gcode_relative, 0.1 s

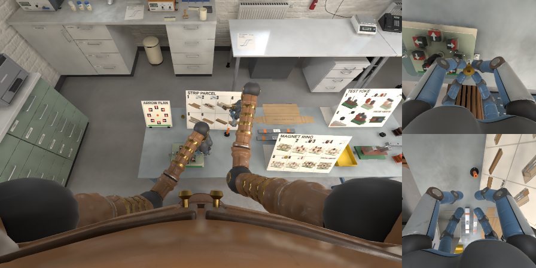R 626 -238 236, 0 1 -100, 71 -71 0, 46, tips 0 -32 179, 32 0 179, 0 33 179, -32 0 179. L 489 -4 102, 0 0 -100, 77 -64 0, 25, tips 0 22 178, 22 0 178, 0 -23 178, -23 0 178. Base. Head 0 63. Camera 100 -1 1106, 45 0 -89, 0 -100 0

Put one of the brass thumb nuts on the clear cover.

T2 G91 G1 X0.0 Y-0.1 Z-2.0 A0.0 B0.0 C0.0 S10.3
